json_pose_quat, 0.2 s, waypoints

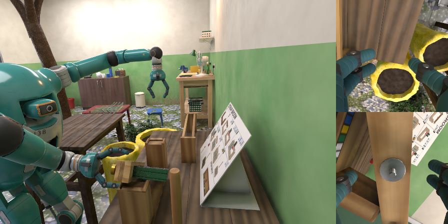R 512 -88 121, 98 13 -16, 6 54 84, 100, tips 0 -59 145, 12 58 146, -12 58 146. L 534 426 283, 0 0 -100, -98 -22 0, 46, tips 0 32 145, 12 -31 146, -12 -31 146. Base. Camera 824 -663 504, -21 94 -28, 98 20 -6
{"right": {"position": [0.512, -0.088, 0.121], "rotation": [0.544, 0.325, 0.688, 0.353], "gripper": 0.100, "thumb": [0.000, -0.059, 0.145], "index": [0.012, 0.058, 0.146], "middle": [-0.012, 0.058, 0.146]}, "left": {"position": [0.534, 0.426, 0.283], "rotation": [0.001, -0.780, 0.625, 0.000], "gripper": 0.046, "thumb": [0.000, 0.032, 0.145], "index": [0.012, -0.031, 0.146], "middle": [-0.012, -0.031, 0.146]}, "base": [0.000, 0.000, 0.000]}

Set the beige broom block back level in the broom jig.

{"right": {"position": [0.525, -0.086, 0.118], "rotation": [0.543, 0.324, 0.689, 0.354], "thumb": [0.000, -0.059, 0.146], "index": [0.012, 0.057, 0.147]}, "left": {"index": [0.012, -0.032, 0.146]}}
